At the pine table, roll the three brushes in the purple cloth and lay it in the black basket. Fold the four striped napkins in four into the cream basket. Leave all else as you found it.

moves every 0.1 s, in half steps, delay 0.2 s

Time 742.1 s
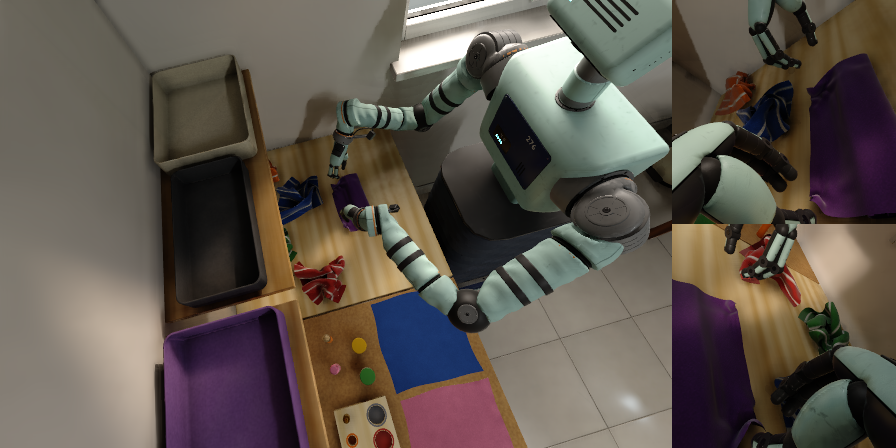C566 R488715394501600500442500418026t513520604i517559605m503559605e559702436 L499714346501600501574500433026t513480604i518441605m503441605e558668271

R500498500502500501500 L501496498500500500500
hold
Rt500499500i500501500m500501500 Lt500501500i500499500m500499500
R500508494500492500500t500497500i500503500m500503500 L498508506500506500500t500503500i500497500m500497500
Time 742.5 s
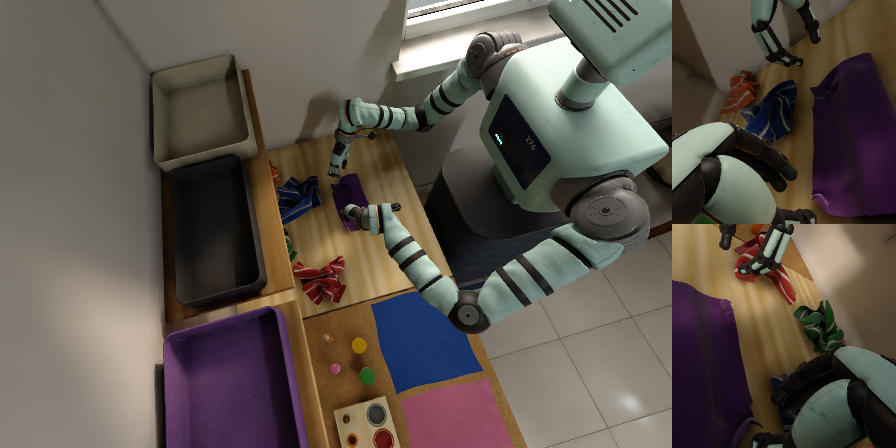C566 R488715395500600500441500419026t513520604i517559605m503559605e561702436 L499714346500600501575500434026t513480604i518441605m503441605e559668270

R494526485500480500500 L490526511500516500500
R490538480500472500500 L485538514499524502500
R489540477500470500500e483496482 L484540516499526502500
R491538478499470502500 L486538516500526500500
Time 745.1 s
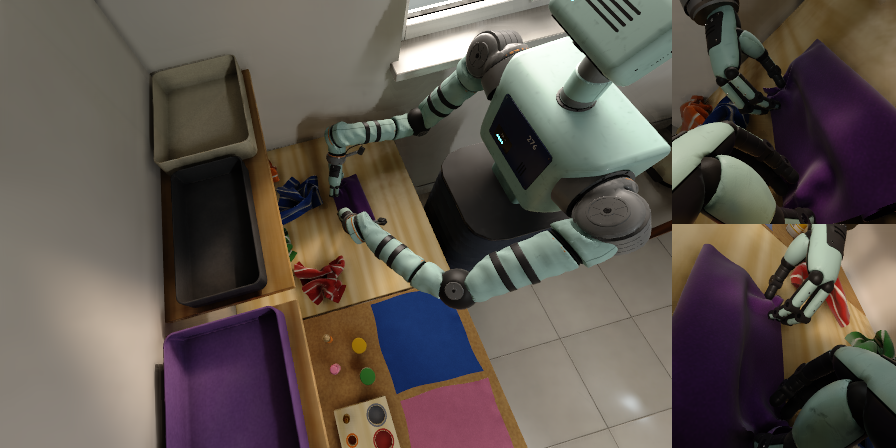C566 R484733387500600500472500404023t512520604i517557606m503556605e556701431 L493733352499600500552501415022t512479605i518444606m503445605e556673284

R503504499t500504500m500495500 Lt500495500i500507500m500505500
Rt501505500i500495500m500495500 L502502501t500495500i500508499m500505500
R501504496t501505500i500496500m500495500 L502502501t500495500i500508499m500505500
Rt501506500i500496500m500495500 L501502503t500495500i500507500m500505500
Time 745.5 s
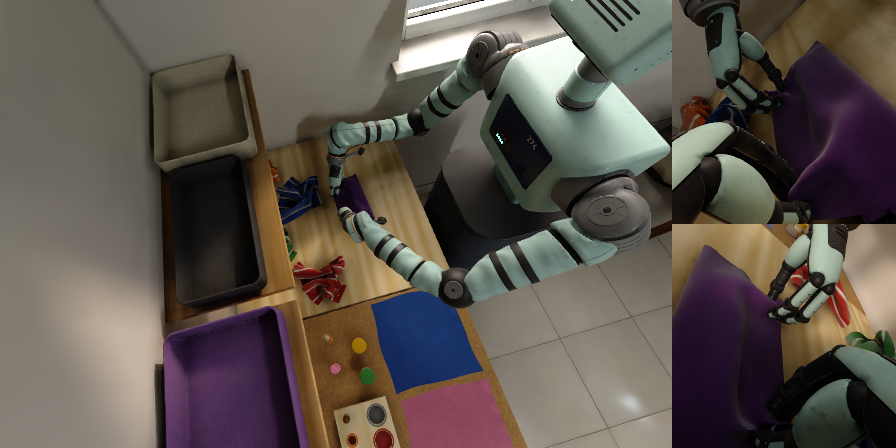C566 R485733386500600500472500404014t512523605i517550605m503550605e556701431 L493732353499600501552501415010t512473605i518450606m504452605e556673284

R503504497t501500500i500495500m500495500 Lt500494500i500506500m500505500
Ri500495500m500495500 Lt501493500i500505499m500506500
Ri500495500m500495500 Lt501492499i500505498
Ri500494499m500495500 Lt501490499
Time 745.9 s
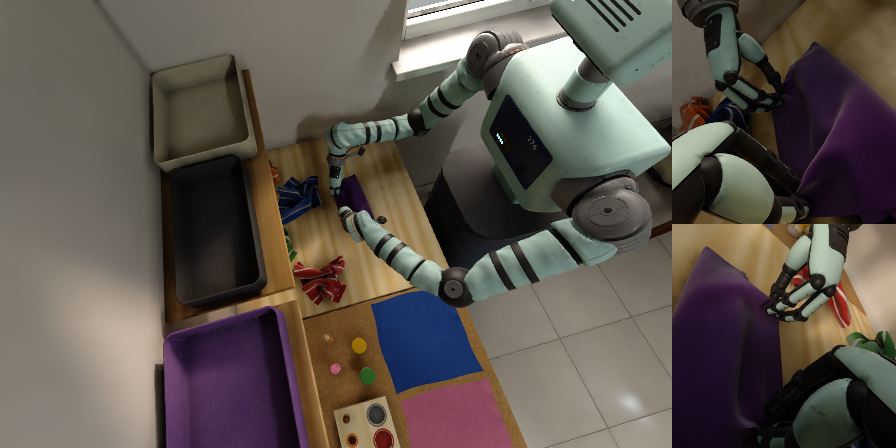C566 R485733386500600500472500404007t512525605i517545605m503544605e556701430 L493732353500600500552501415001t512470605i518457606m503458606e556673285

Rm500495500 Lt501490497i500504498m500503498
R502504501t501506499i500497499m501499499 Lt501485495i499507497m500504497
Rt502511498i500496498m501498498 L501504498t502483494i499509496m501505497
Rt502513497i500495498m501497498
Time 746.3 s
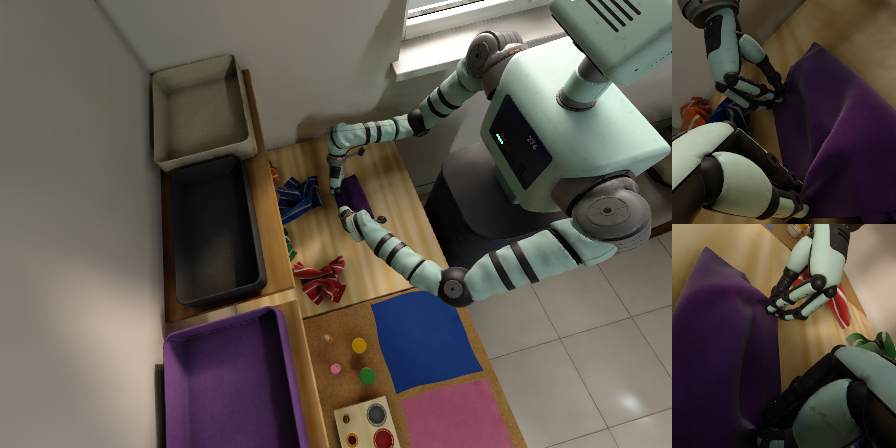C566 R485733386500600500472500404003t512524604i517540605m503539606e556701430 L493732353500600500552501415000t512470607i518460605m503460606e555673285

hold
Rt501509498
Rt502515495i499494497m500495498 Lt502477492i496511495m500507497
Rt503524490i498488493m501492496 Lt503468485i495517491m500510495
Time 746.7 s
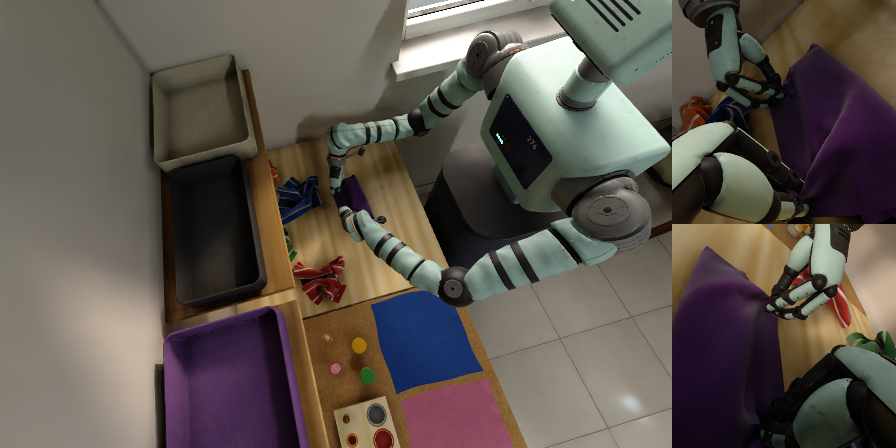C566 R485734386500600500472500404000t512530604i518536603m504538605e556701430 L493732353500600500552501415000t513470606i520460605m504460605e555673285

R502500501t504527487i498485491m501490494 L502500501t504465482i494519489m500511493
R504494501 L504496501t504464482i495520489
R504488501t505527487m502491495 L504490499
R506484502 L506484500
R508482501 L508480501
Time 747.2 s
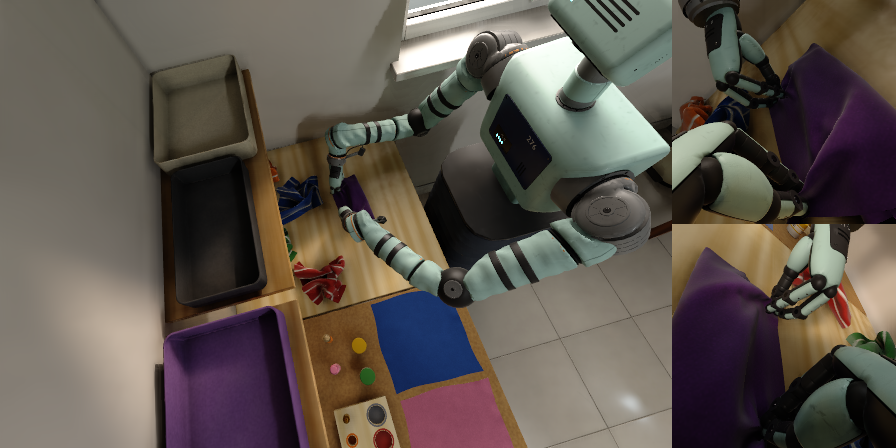C566 R485733386500600500472500404000t511531604i517535603m503538605e556701430 L493732353500600500552500415000t512469606i519460605m504461605e555673284

R508482501m501490494e499500496 L509480499
R508480503500498500500i498485491 L509480499500502500500
R510474501500496500500 L512474502500506500500
R514470503500494500500 L515468505500508500500
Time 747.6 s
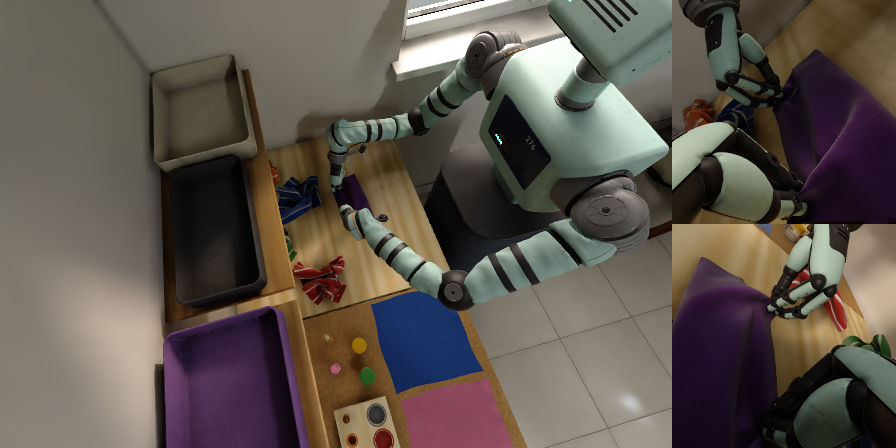C566 R486730386500600500472500404000t511532604i517535603m504538605e556701431 L494729353499600500552501415000t512469606i518460605m504461605e555672282

R515468505500494500500t505527487 L518468504501508498500
R518468504500494500500 L518468502501508498500
R518468504500494500500 L518466504500510500500
R514474503t505528486 L516474501500508500500
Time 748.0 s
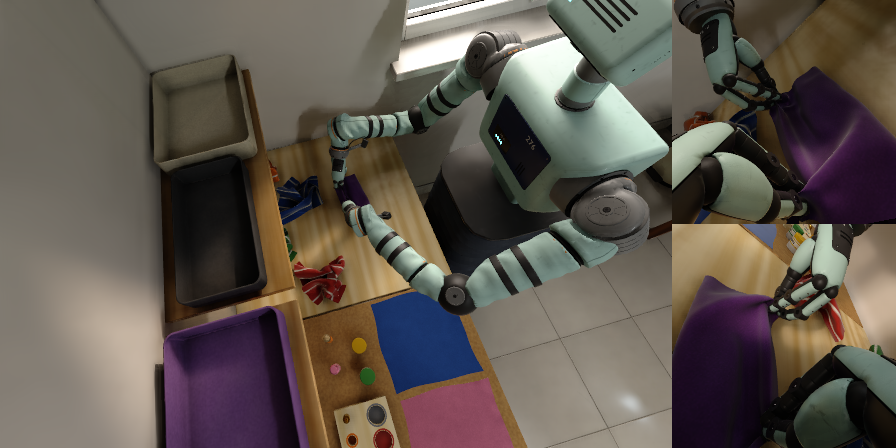C566 R488725387500600500475500403000t511532604i517535603m504538605e556701433 L497723354500600500548500412000t512469606i518460605m504461605e555669280

R506486500498498499500 L510486501t505465482
R503494499
hold
hold
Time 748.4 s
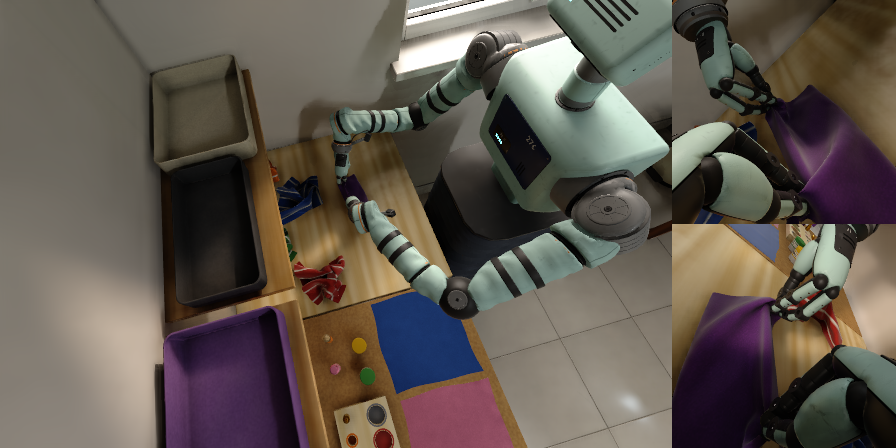C566 R491720388500600499478499402000t511532604i517535603m504538605e556700436 L499718355500600501543501410000t512469606i518460605m504461605e554667278

L503498499
hold
Re499504485
Re503508465
Re505510455
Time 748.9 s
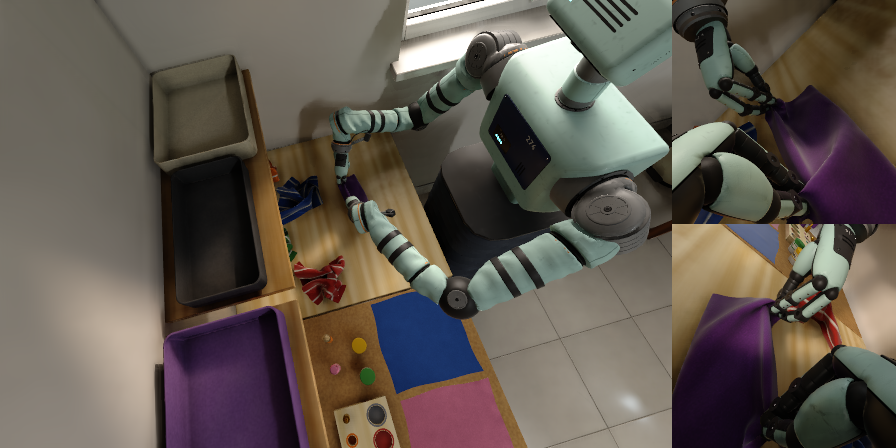C566 R491720388500600499478499402000t511532604i517535603m504538605e556700436 L499718355500600501543500410000t512469606i518460605m504461605e554667278

hold
hold
R502496501502500501500
hold
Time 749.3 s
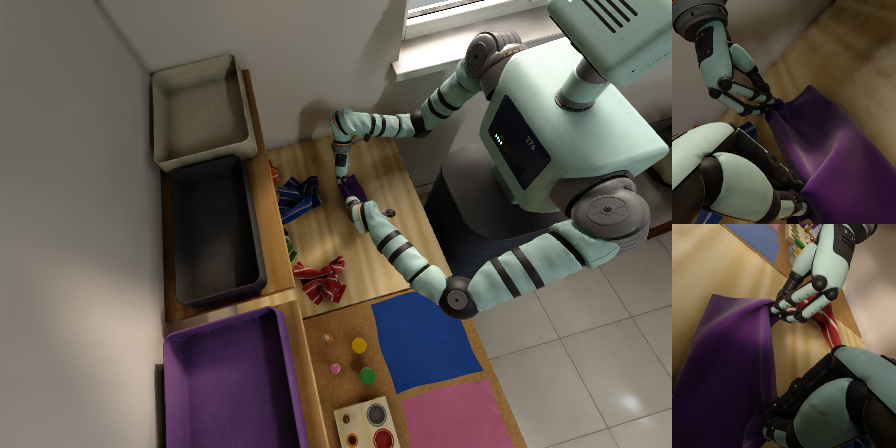C566 R491720387500600499478499402000t511532604i517535603m504538605e557702429 L499719355500600501543501410000t512468606i518460605m504461605e554667278

hold
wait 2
R511490504 L512488502
R521480507e507502504 L524480504
R525476508 L528478503
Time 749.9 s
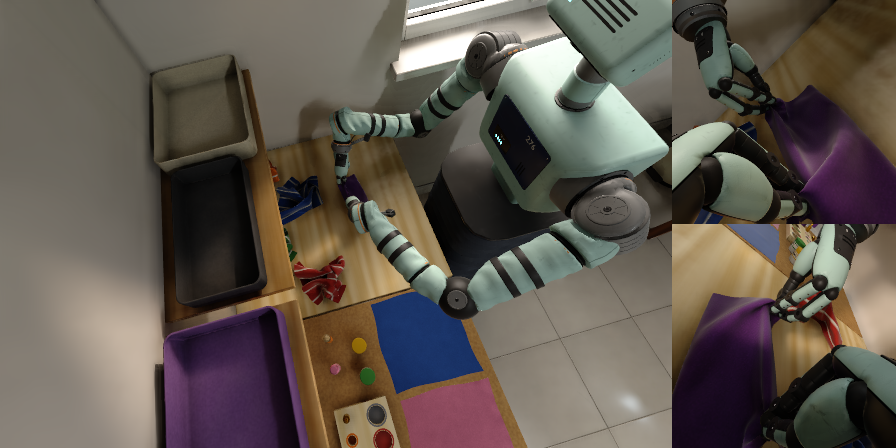C566 R491720388500600500479500402000t511532604i517535603m504538605e557702429 L499718355500600501543500410000t512468606i518460605m504461605e554667278

R527476507 L528476503
R525478506 L526476505
R525480508 L526478505
R527484507 L528484505
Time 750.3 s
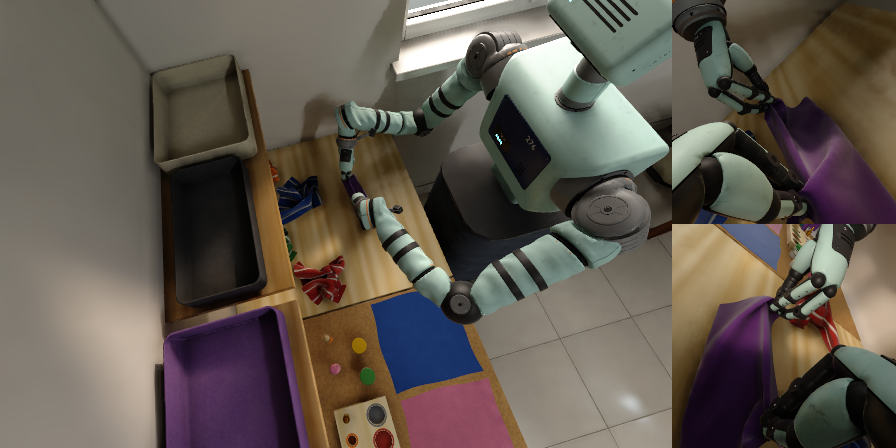C566 R495715389500600500478500402000t511532604i517535603m504538605e559703432 L504714356500600501543501410000t512468606i518460605m504461605e555666275

R530490506501502498500 L530490506
R530492506e519506506 L532492506
R529492508500502500500 L532492506
R527492507500504500500 L530492506
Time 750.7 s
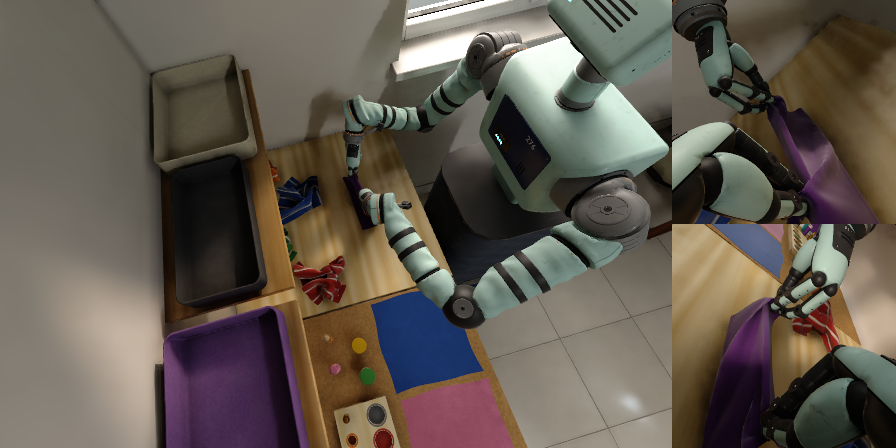C566 R501712391500600500478500403000t511532604i517535603m504538605e562703436 L510711357500600501543501410000t512468606i518460605m504461605e556665273

R530494506 L532494506
R535502508 L537500508500504500500
R539508509 L544506508500508500500
R541510510e542510501 L544510508500510500500
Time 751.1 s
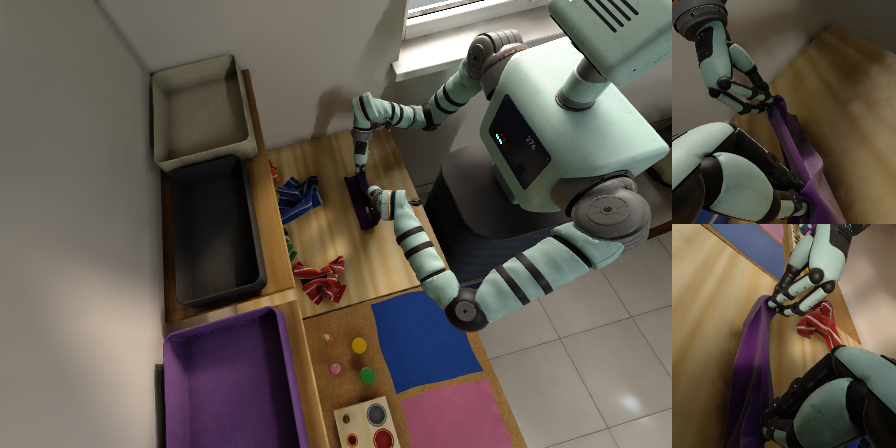C566 R507711393500600500476500403000t511532604i517535603m504538605e567704438 L517710358500600501544501410000t512468606i518460605m504461605e557666271

R541512510e546510496 L543514510500510500500
R537516508500502500500e546510495 L539518509
R533522507500504500500 L535524508
R532526506500506500500 L532526506
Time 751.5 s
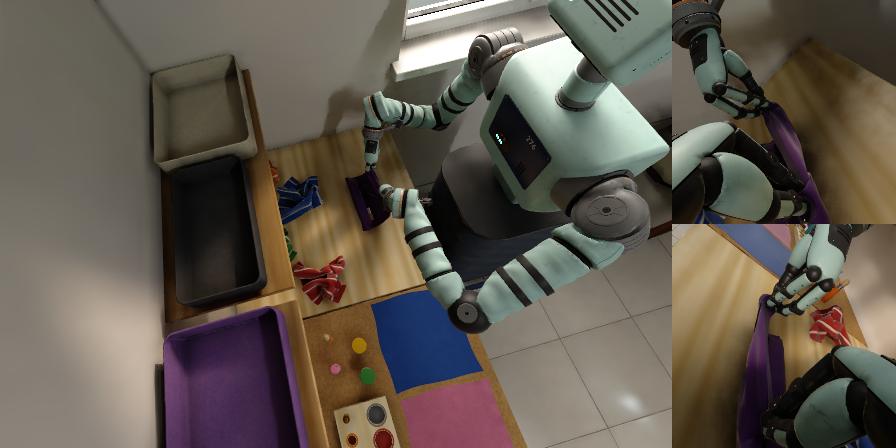C566 R516714395500600500476500403000t511532604i517535603m504538605e577706439 L526713361499600500538501407000t512468606i518460605m504461605e559669271

R530526506e546502503 L532526506
R526526505501502498500e535498516 L528526505500504500500
R521528505e530498510 L521526505500506500500
R518528504e528498512 L518526504500506500500m501510494
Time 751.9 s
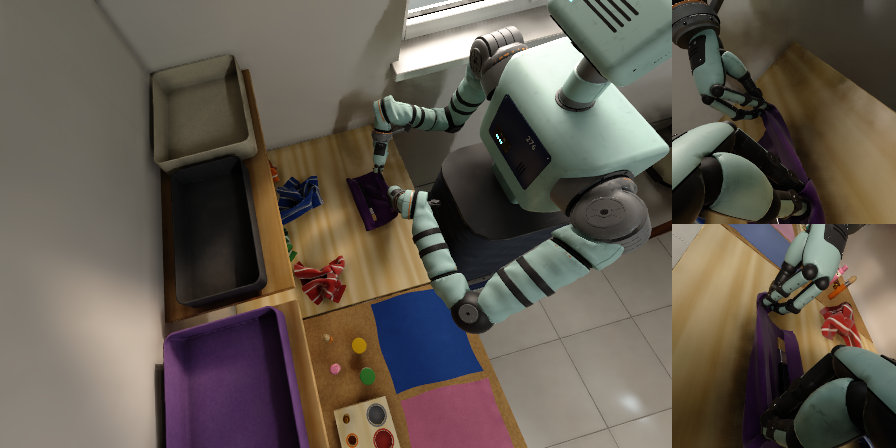C566 R522720396499600500472500404000t511532604i517535603m504538605e588708438 L533719362500600501537501407000t512468606i518460605m504461605e563674271

R516524503e523494518 L516524503500506500500
R512514502e514496515 L510514501
L504502499500502500500
hold
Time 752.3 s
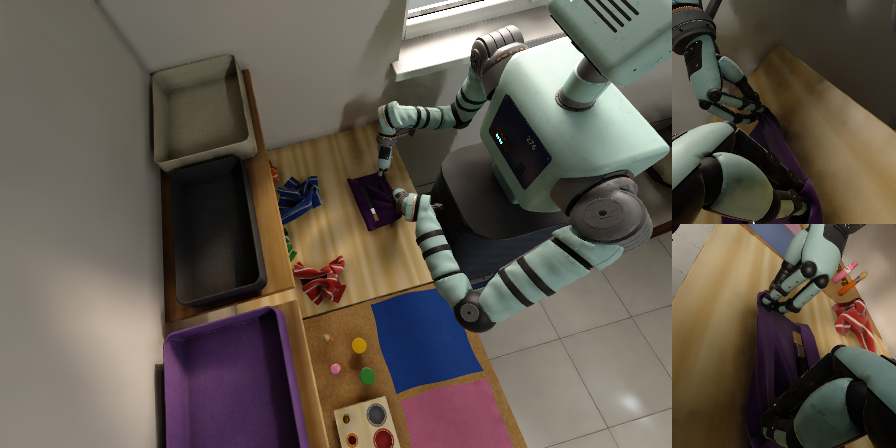C566 R526727397500600500472500404000t511532604i517535603m504538605e594707442 L536725363500600501533501405000t512468606i518460605m503462605e565677272

hold
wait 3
Rt504526488i498486492m501491495 Lt505467483i496519489m501508495
Rt503515494i500497498m500500498 Lt503480491i498508495m501499498
Rt502497499i501514502m500513500 Lt501502498i500491500m500487501
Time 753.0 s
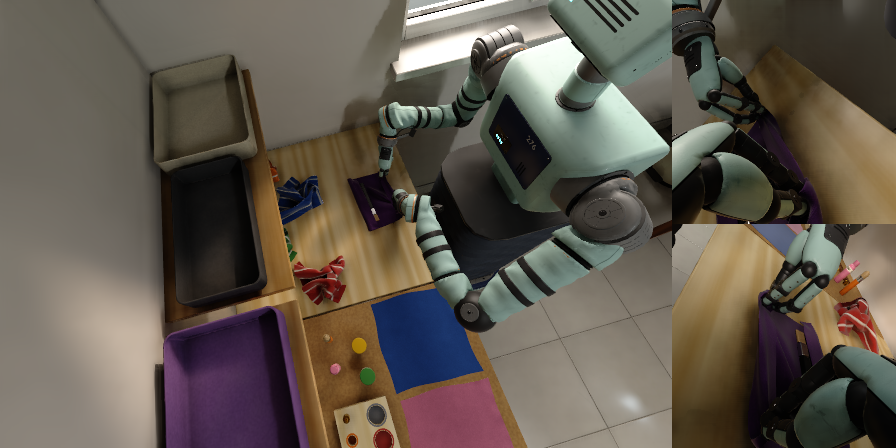C566 R527727397500600500472500404000t511532604i517535603m504538605e595706442 L537726363500600501532501405000t512468606i518460605m503462604e565678272

Rt501486501i501523502m500520500 Lt500514499i500483501m499479501
Rt501482501m501518500 Lt501517500i501484501m500481501
Rt500487501i499515500m500513500 Lt500515500i500485500m500487500
Ri499507500m500506500 Lt500506500i500493500m500495500
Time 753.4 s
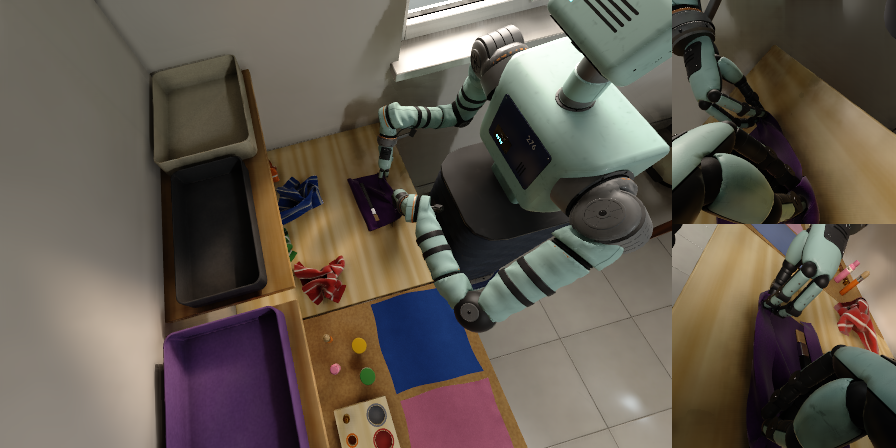C566 R527727397500600500472500404003t513531603i519545605m503548605e595706442 L537726363500600501532501405004t513469604i517453605m504451605e565678272

Rt500499500
hold
Li500501500
hold
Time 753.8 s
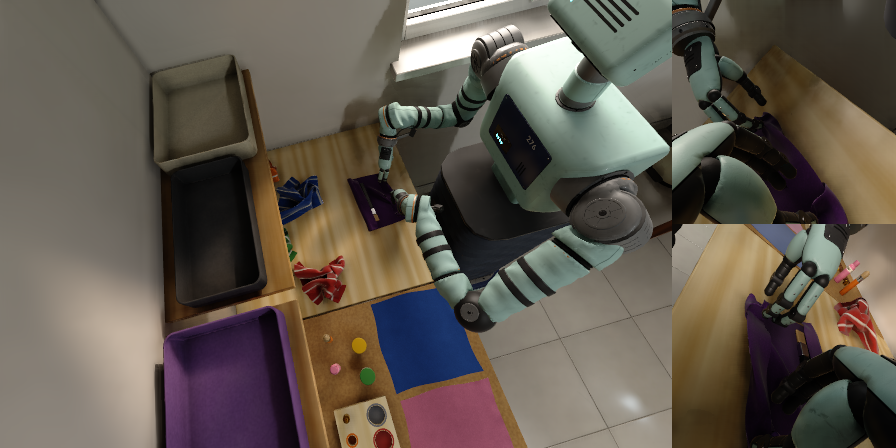C566 R527727397500600500472500404030t513518604i518560605m503561605e595706442 L537726363500600501532501405031t513482604i518439606m503439605e565678272

R503496503 L505496497
R504494508 L506494494
R504492508 L506492494
R502488507 L506490494
R498480506 L501482492
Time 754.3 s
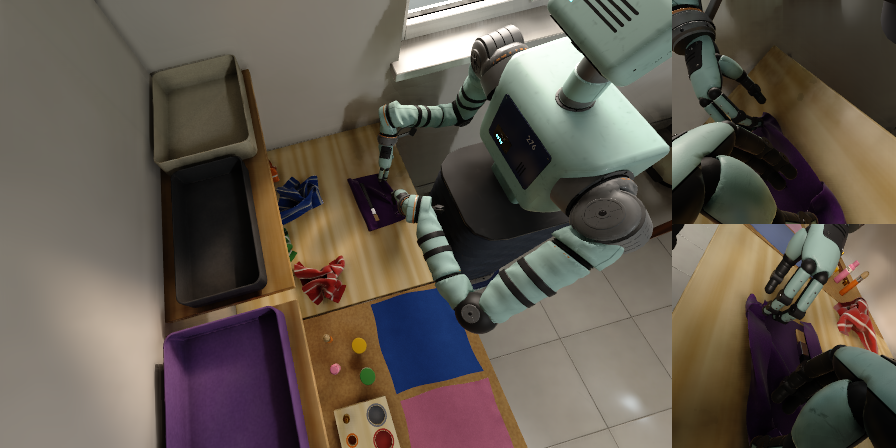C566 R527727398500600500472500404030t513518604i518561605m503561605e595706443 L537725363500600501532501405030t513482605i518440606m503439605e565677271

R496474505 L498474489
R494472504 L496472488
R487472502499502502500 L489472488500496500500
R465472497499512502500e461500495 L469472485500488500500
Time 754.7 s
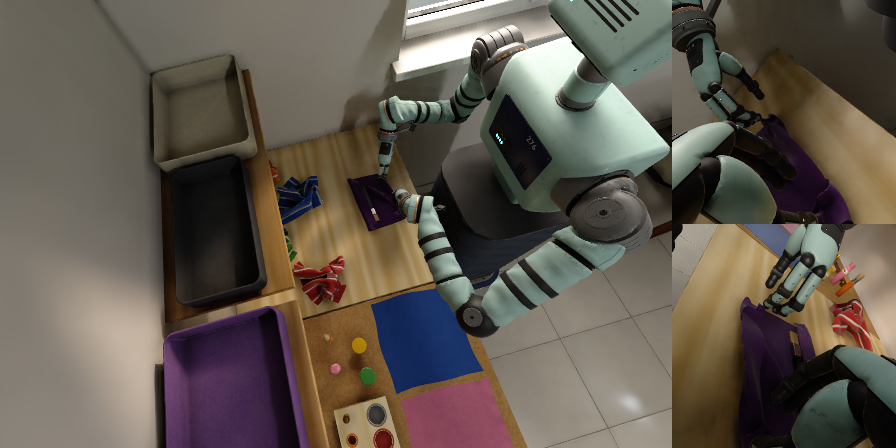C566 R526723400500600500472500404030t513518604i518561605m503561605e593705446 L537722361500600501532501405030t513482605i518440606m503439605e565675269

R448470493500520500500e448502486 L450472479500482500500
R440472490500522500500e442500485 L443472474500478500500
R448476491500520500500e452500486 L451474477500480500500
R474484495 L474484489500488500500
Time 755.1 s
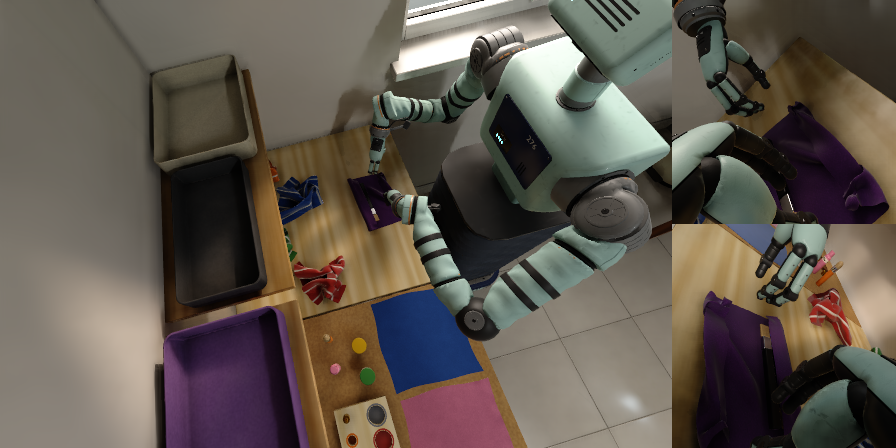C566 R517717399500600500462500407030t513518604i518561605m503561605e584705446 L529716357500600501541501409030t513482605i518440606m503439605e563671267

R496492499499504502500
hold
hold
hold
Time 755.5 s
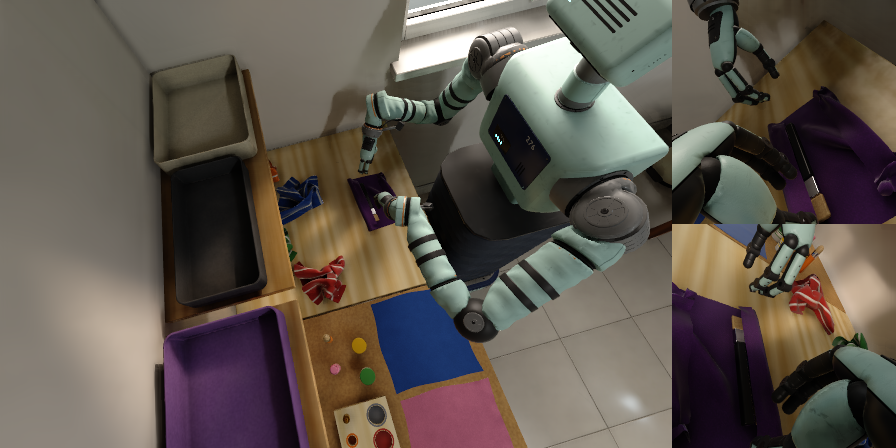C566 R512715398500600499455500410030t513518604i518561605m503561605e578705445 L524714355500600501548500412030t513482605i518440606m503439605e562669266

hold
R500500500
hold
R503498499
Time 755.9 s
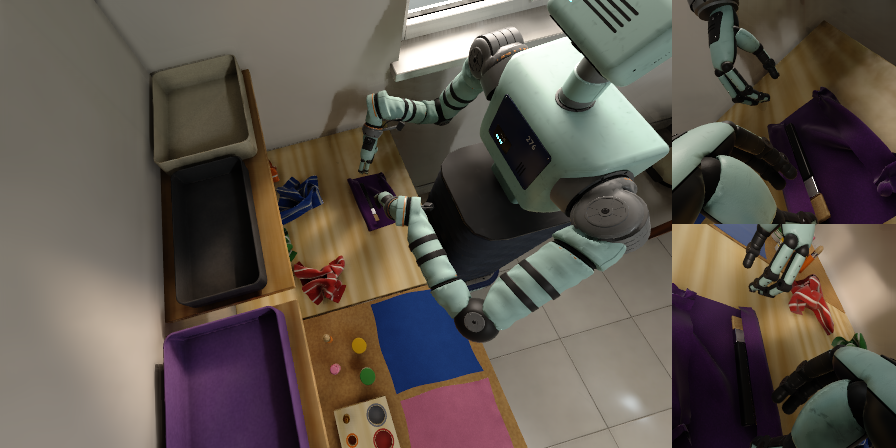C566 R512715398500600500456500410030t513518604i518561605m503561605e578705444 L524714355500600501548500412030t513482605i518440606m503439605e562669266

hold
hold
R506504487500512500500t500501500m500499500 L499496485500496500500
R510510476500526500500t500507500i500494500m500494500 L495494471500490500500
R512510470499532502500t500512500i500489500m500488500 L495494465500488500500
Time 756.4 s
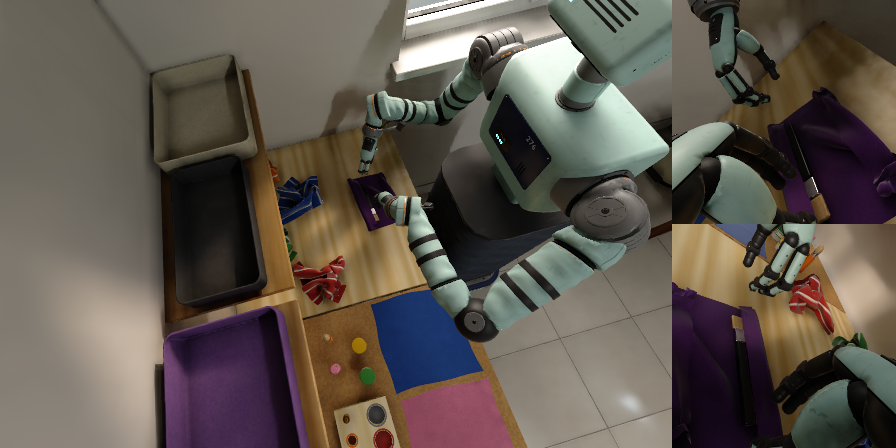C566 R512715398500600500454500411030t513518604i518561605m503561605e578705444 L524714354500600500548500412030t513482605i518440606m503439605e562669266

R515510469499532502500t500507499i500496499m500498499e538512464 L496494467500490500500
R514512471499532502500t500500501i500499500m500499500e532506481 L494494466499490502500
R512512472499532502500t500502500i500497500m500497500e526502492 L492494468499488502500
R512512472499532502500i500497501m500496501e521502494 L492494468500488500500
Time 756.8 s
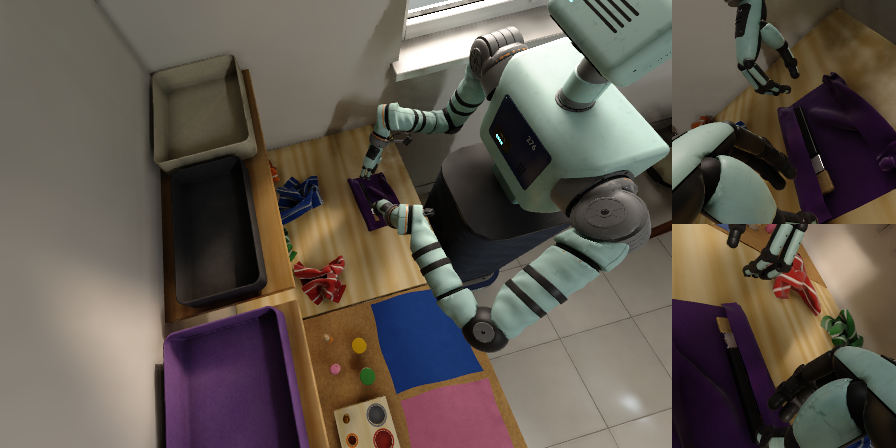C566 R515719391499600499434499424014t513527604i518553605m503554605e585708437 L522713347500600501555501417030t513482605i518440606m503439605e565668262

R512512472499530502500t500505500i500496500m500495500e519502494 L494494468500488500500
R514512471497530501500t501508498i500496499m500498499e518502491 L496494469500488500500
R514510471497532501500t502517494i499489496m500495497e517502489 L496494467500490500500
R513512473499532502500t500502500i500498500m500499500e513502487 L496494469500490500500
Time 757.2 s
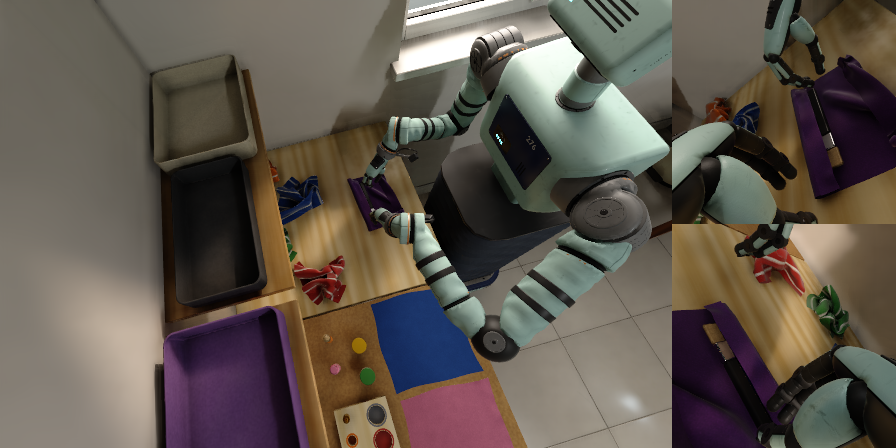C566 R517722385498600499418498443009t513528605i518551605m503550605e590708435 L520712340499600501563501422030t513482605i518440606m503439605e568667257

R511514474499528502500t500505499i500496499m500497500e508502490 L493494470498490499500
R509518480499520504500t501508497i500494498m500497500e500500506 L493496478498494499500
R508522488499512504500t499494502i500502501m500501501e494496523 L492496487
R509524492499508502500t499493502e491494527 L492496493
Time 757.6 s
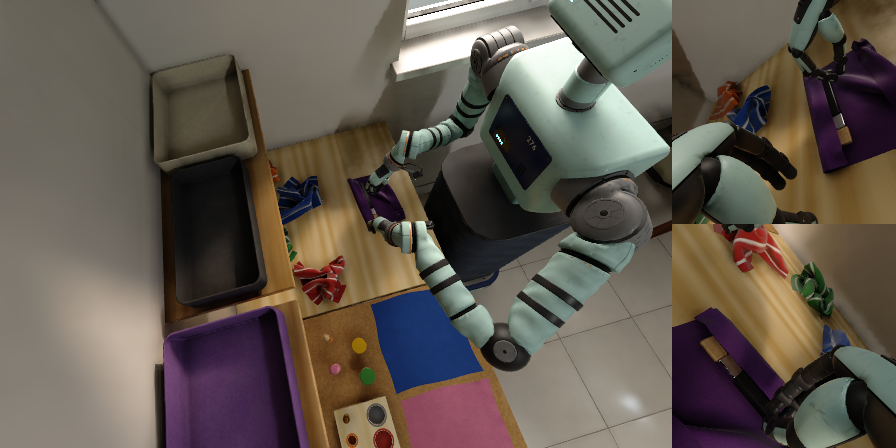C566 R519725378497600498407496463000t513536603i517546604m503548605e593709432 L519711333500600500568500427030t513482605i518440606m503439605e571665253

R509524492499506502500e497496516 L493496496
R508514496 L497498497
R504502499500502500500
hold
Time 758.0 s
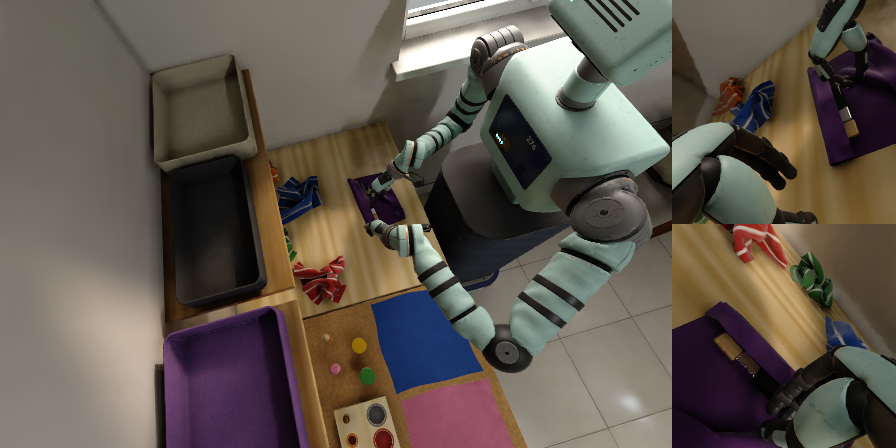C566 R521731376495600499405494468005t512531604i517548605m503549605e593708436 L517711331500600500569500427030t513482605i518440606m503439605e572664252

hold
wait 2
L503496503
R501498503
hold
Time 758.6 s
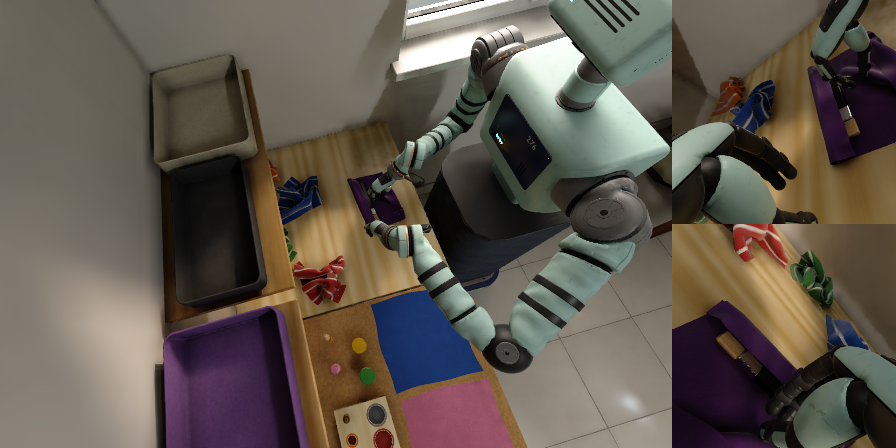C566 R521731376495600499405495469006t512530604i517548605m503549605e593708436 L517711331500600500569500427030t513482605i518440606m503439605e572664252

hold
R502496501
hold
R502500501
R502504501
R502504501
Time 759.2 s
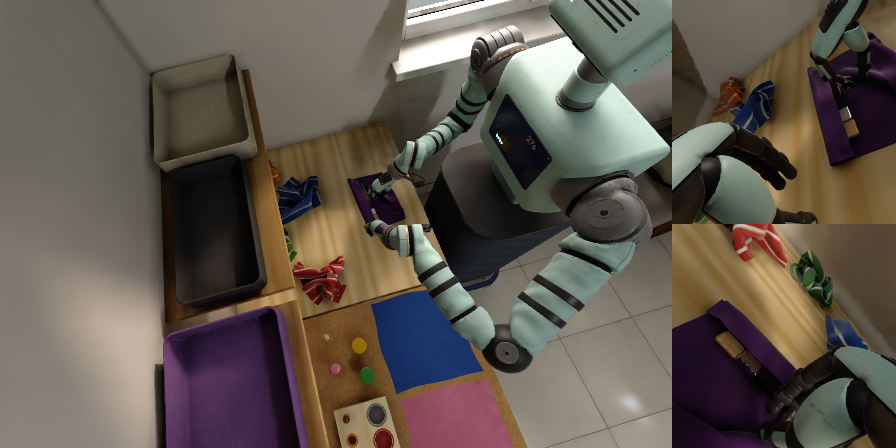C566 R521731376495600499405495469006t512530604i517548605m503549605e593708436 L517711331500600500569500427030t513482605i518440606m503439605e571664252

R502504501
R502506501
R502508501
hold
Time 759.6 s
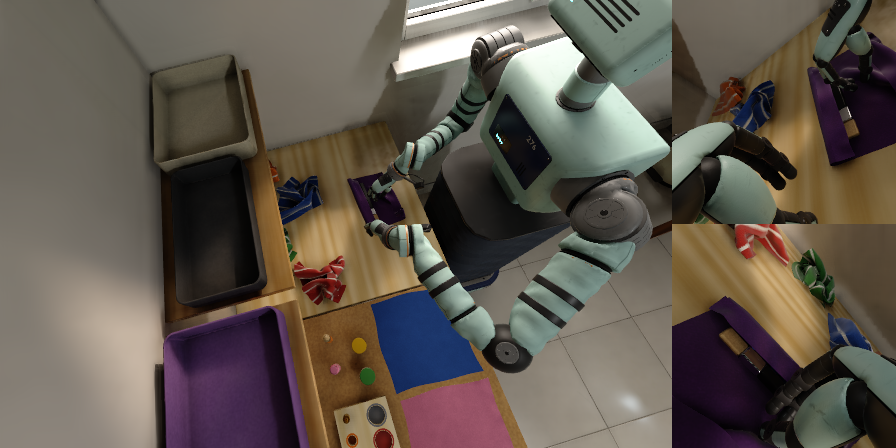C566 R521733376495600499405495469006t512530604i517548605m503549605e593708437 L517711331500600500569500427030t513482605i518440606m503439605e571664252

R501502503
Rt501499500
Rt501498500
hold
R498502499t500493501i500506500m500505500
R496500499t500489501i500508500m500507500
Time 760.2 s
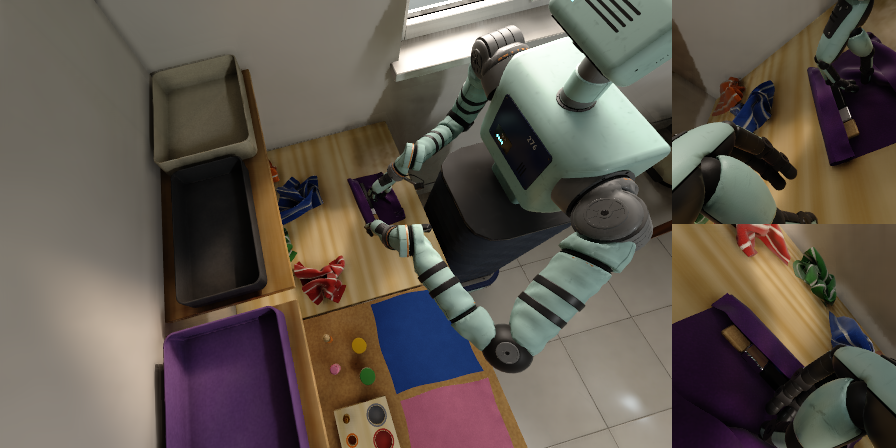C566 R521734376495600499405495469006t513530604i517548605m503549605e593708437 L517711331500600500569500427030t513482605i518440606m503439605e571664252

R494500498t501489501
R494500498t501489500
R496500499t501491500m500502500
Rt501493500
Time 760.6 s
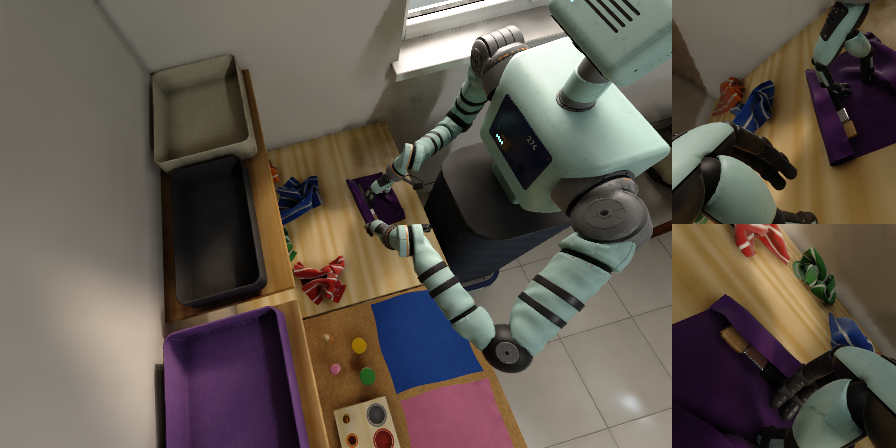C566 R520733376495600499405495469018t512524604i517556605m503555605e592708437 L517711331500600500569500427030t513482605i518440606m503439605e571664252

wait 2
Rt500497501
Rt500493501i500505500m500506500
R498500499t500490501i500507500m500510500
R494500498m500508500
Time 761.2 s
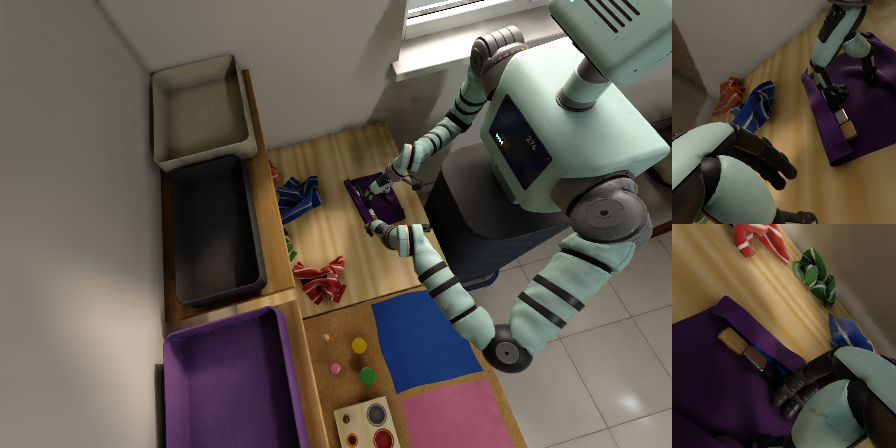C566 R519733376495600499405495469024t513519604i517556605m503556605e592708436 L517711331500600500569500427030t513482605i518440606m503439605e571664252

R494500498t500491500m500505500
R496500499m500501500
R498500499m500499500
Rt500497500
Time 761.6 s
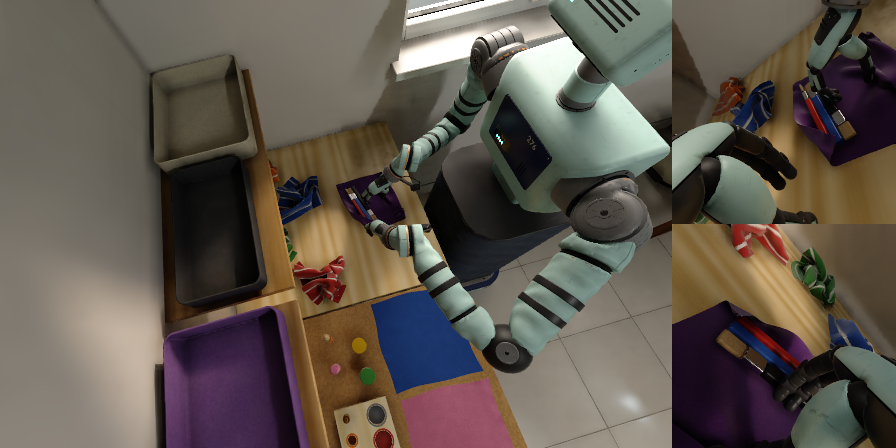C566 R518733375495600499405495469038t513513604i517563605m503565605e591708435 L517711331500600500569500427030t513482605i518440606m503439605e571664252

hold
Rt500500501m500499500
R502500501t500495500i500505500m500504500
R500500500t500493500i500507500m500507500
R496500499t500492500i500506500m500506500
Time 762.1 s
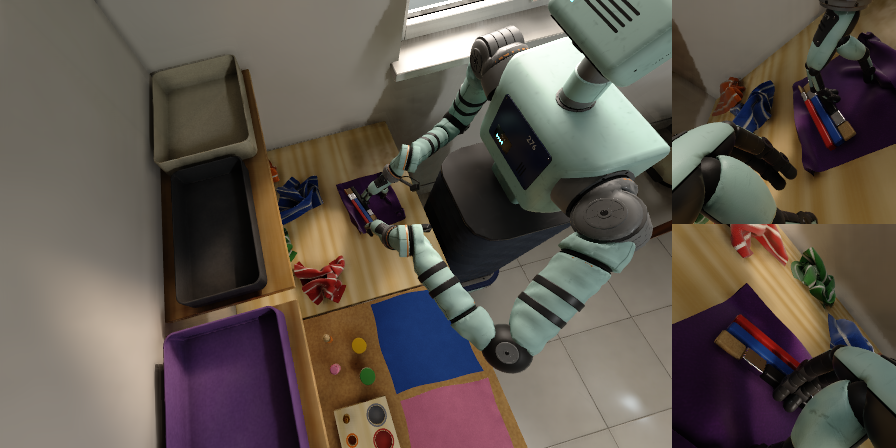C566 R517733375495600499405495469039t513511604i517563605m503563605e590708435 L517711331500600500569500427030t513482605i518440606m503439605e571664252

R494500500
R496500501
R498500499
Rt500499500
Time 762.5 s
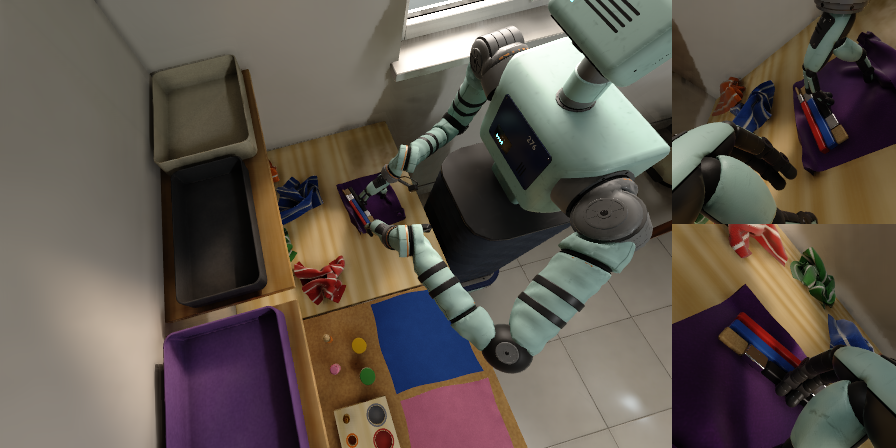C566 R516733375495600499405495469051t513506604i517570605m503569605e589708435 L517711331500600500569500427030t513482605i518440606m503439605e571664252

Rt500501500
hold
Rt500498500i500504500m500504500
R504490501
R504480501t500499500i500503500
R504474501t500501500e490500503
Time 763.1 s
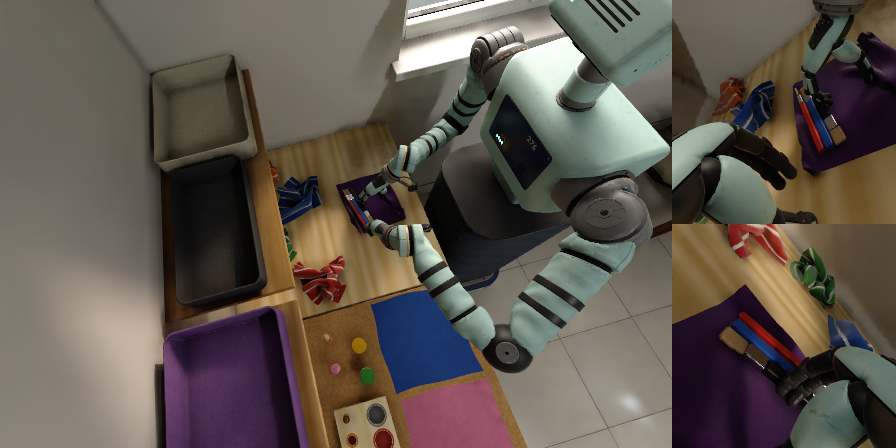C566 R516733375495600499405495469053t513505604i518570605m503570605e589708434 L517711331500600500569500427030t513482605i518440606m503439605e571664252

R502472501500498500500e480498508
R489478496499494497500
R476484490502490494500t500501500
R470486490502488494500
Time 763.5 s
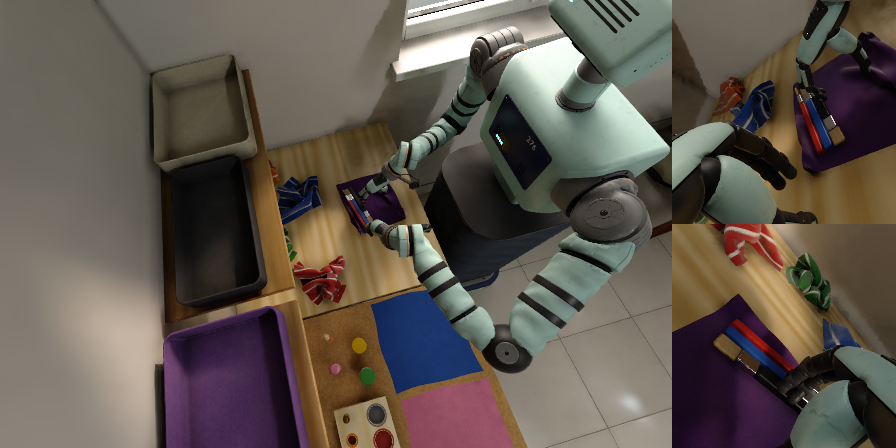C566 R516729375495600499405495468056t513504604i518573605m503573605e587708435 L517711331500600500569500427030t513482605i518440606m503439605e571664252

R468486489502488494500
R468494489501490496500
R470504490500490500500
R469508492499490502500
